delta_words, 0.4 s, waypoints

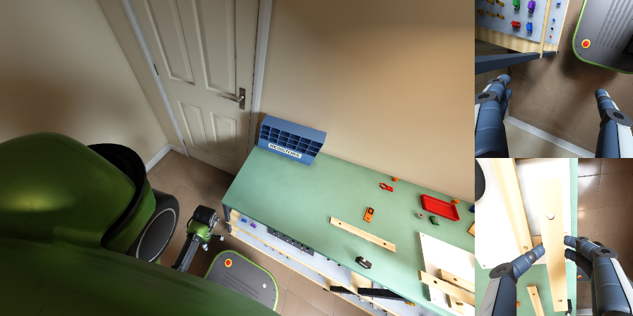R 790 682 -66, -1 100 0, -47 -1 -88, 26, tips 0 -21 145, 12 22 147, -12 22 147. L -134 873 191, 8 97 24, -31 26 -91, 126, tips 0 75 145, 12 -74 147, -12 -74 147. Base. Camera 1577, 0 79 61, 100 0 0

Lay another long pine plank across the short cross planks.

R right 83 down 5 near 55 tipaway 0 close 15t500517494i500485495m500484495 L right 0
